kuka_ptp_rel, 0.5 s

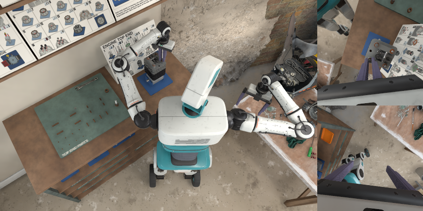R joints 74 109 -57 135 -63 105 -119, 196 -388 179, -18 10 -98, -50 -87 0, 128. L joints 109 26 -86 79 -75 105 -149, 502 132 263, 0 -1 -100, 42 91 -1, 12. Torso joints 402. Base. Camera -430 190 1465, 45 -2 -89, -1 -100 2

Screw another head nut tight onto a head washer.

R: PTP_REL {A1 -0.06, A2 -0.08, A3 -0.06, A4 -0.14, A5 -0.08, A6 -0.01, A7 -0.07}
L: PTP_REL {A1 -0.43, A2 -0.13, A3 0.60, A4 -0.10, A5 -0.51, A6 0.30, A7 -7.41}
L: GRIP(27.2)
